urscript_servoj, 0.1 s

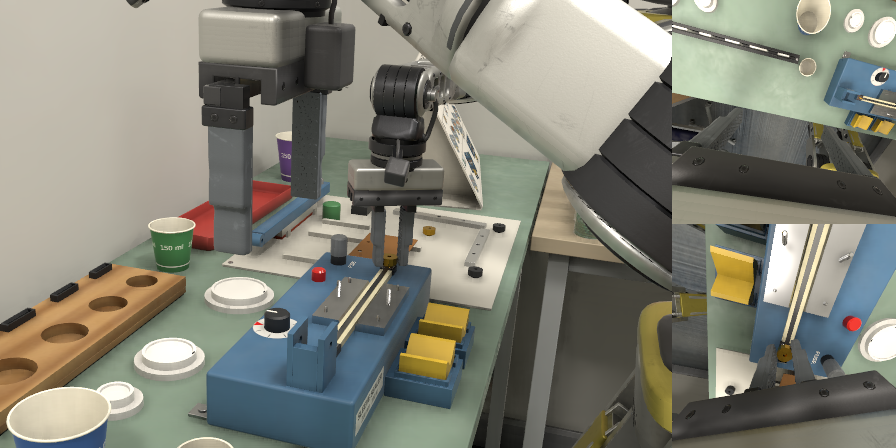R joints 77 32 -86 121 -101 93 -29, 333 -77 906, 0 0 -100, 89 46 0, 21. L joints 157 86 -127 116 -72 115 -147, 303 394 1112, 0 0 -100, 0 -100 0, 110. Torso joints 408. Base. Camera 122 837 1261, 28 -90 -32, -95 -31 4
servoj([1.3456, 0.5613, -1.5082, 2.1172, -1.7614, 1.6241, -0.4982]) # right
rq_move(207) # right
servoj([2.7475, 1.4974, -2.2124, 2.0262, -1.2503, 2.0107, -2.5657]) # left
rq_move(0) # left
set_torso([0.408])
set_base([0.000, 0.000, 0.0000])

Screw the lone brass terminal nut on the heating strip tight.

servoj([1.3372, 0.5581, -1.5046, 2.1097, -1.7671, 1.6253, -0.1981]) # right
rq_move(213) # right
servoj([2.7460, 1.5016, -2.2139, 2.0299, -1.2541, 2.0089, -2.5659]) # left
set_torso([0.410])
